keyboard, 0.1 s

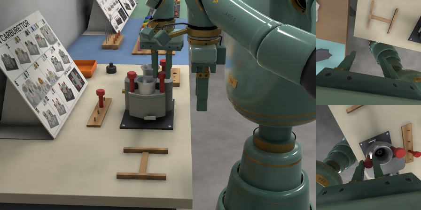R 9 378 1075, 0 100 0, -98 0 21, 24. L 89 335 802, 0 100 0, 6 0 100, 72. Base. Camera 529, 0 40 92, 100 1 0

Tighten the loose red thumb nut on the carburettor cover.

R> x7
